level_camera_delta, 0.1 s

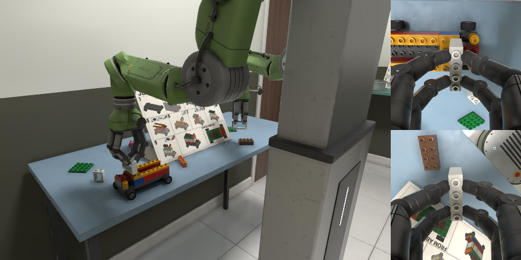R 185 285 1010, 1 100 1, -4 1 -100, 10, tips 19 -13 146, 18 13 146, -18 14 146, -18 -12 146. L -193 303 665, -1 100 -1, -73 -2 -68, 9, tips 18 13 146, 18 -13 145, -18 -13 146, -18 13 146. Base. Camera 413, 0 31 95, 100 0 0

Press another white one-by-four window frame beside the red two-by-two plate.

R500500500500500500490t500515493i500479490m500480490r500520490 L501501500500500500491t500482491i500525488m500526486r500474486 B500500500
